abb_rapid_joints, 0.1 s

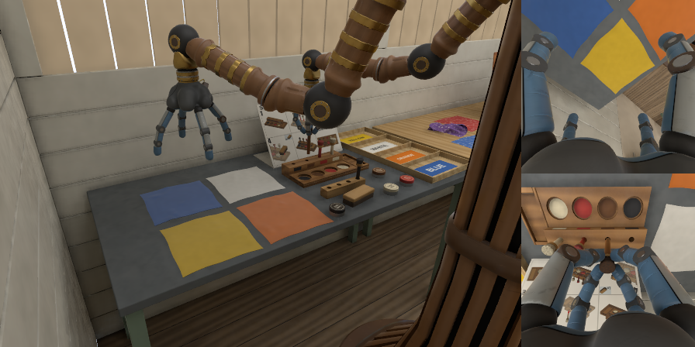R joints -12 29 -10 64 5 -93 -24, 722 -39 194, -1 0 -100, 71 70 0, 22, tips 0 -21 178, 19 -1 179, 0 20 179, -22 0 179. L joints 25 16 7 99 -2 -114 57, 558 526 298, 0 0 -100, 0 -100 0, 195, tips 0 110 179, 110 0 179, 0 -110 179, -110 0 179. Torso joints 693. Base. Camera -364 844 640, 78 -46 -42, -51 -86 -1
T_ROB_R: MoveAbsJ [-11.8,29.4,-9.6,63.7,4.8,-92.8,-24.0], vmax, fine, tool0;
T_ROB_R: g_MoveTo 21.8;
T_ROB_R: Set_thumb [0.0,-21.2,178.2];
T_ROB_R: Set_index [19.3,-0.5,178.9];
T_ROB_R: Set_middle [-0.5,20.2,178.6];
T_ROB_R: Set_ring [-21.8,-0.2,178.8];
T_ROB_L: MoveAbsJ [25.1,15.5,7.2,99.1,-2.0,-114.3,57.2], vmax, fine, tool0;
T_ROB_L: g_MoveTo 195.4;
T_ROB_L: Set_thumb [0.0,109.8,178.8];
T_ROB_L: Set_index [109.9,0.0,178.8];
T_ROB_L: Set_middle [0.0,-109.9,178.8];
T_ROB_L: Set_ring [-109.8,0.0,178.8];
Set_torso [692.9];
Set_base [0.0,0.0,0.0];

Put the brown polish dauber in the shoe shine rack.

T_ROB_R: MoveAbsJ [-11.8,30.4,-9.6,60.1,4.8,-89.7,-24.2], vmax, fine, tool0;
T_ROB_R: g_MoveTo 7.2;
T_ROB_R: Set_thumb [0.0,-12.3,173.4];
T_ROB_R: Set_index [4.4,0.0,171.0];
T_ROB_R: Set_middle [-0.3,6.0,170.7];
T_ROB_R: Set_ring [-6.8,0.6,170.9];
T_ROB_L: MoveAbsJ [25.1,15.5,7.2,99.2,-2.0,-114.4,57.2], vmax, fine, tool0;
Set_base [0.1,0.0,0.0];
